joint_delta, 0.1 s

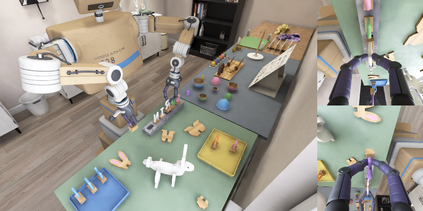R joints 108 28 -115 121 -58 4 2, 324 -161 947, 0 16 -99, -100 0 0, 4, tips 0 -11 146, 0 10 147. L joints 90 36 -108 116 -55 -4 -15, 329 150 891, 0 -32 -95, 100 -3 1, 5, tips 0 11 146, 0 -11 147. Torso joints 540. Base. Camera 784 -501 1547, -48 58 -66, 78 62 -2

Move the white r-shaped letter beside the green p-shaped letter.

R500500500500500500500496t500505498i500492497 L503484499488489508509495t500494498i500510496 B500500500
